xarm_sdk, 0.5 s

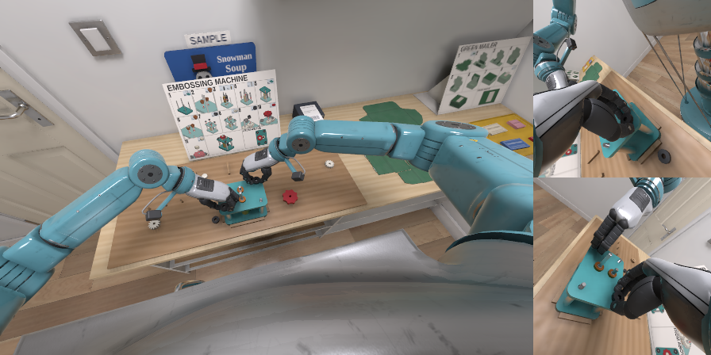R 411 -58 135, 1 4 -100, 32 95 5, 17, tips 14 31 124, 24 62 125, 6 64 125. L 345 56 135, 0 -5 -100, 15 99 -5, 17, tips 15 -31 124, 24 -63 125, 6 -63 125. Base. Camera 112 -17 624, 52 -13 -85, -24 -97 0
right.set_servo_cartesian([410.5, -58.3, 134.7, 177.4, -0.2, 161.5])
right.set_gripper_position(154)
right.move_thumb(14.1, 30.6, 124.0)
right.move_index(23.6, 62.1, 124.9)
right.move_middle(6.4, 63.7, 124.5)
left.set_servo_cartesian([344.9, 55.9, 134.6, -177.1, 0.2, 171.3])
left.set_gripper_position(155)
left.move_thumb(15.2, -30.6, 124.0)
left.move_index(24.5, -63.0, 125.1)
left.move_middle(6.2, -63.1, 124.5)
base.move(0.0, 0.0, 0.0)

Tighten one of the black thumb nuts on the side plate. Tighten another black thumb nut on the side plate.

right.set_servo_cartesian([411.0, -58.1, 134.7, 177.0, 0.0, 101.6])
right.set_gripper_position(24)
right.move_thumb(17.7, 42.7, 120.9)
right.move_index(22.0, 55.3, 123.0)
right.move_middle(6.3, 57.4, 122.3)
left.set_servo_cartesian([344.2, 55.3, 134.7, -177.4, 0.0, 111.6])
left.set_gripper_position(22)
left.move_thumb(15.7, -44.1, 120.0)
left.move_index(22.4, -56.0, 123.1)
left.move_middle(6.2, -57.3, 122.4)
base.move(0.0, -0.1, 0.0)
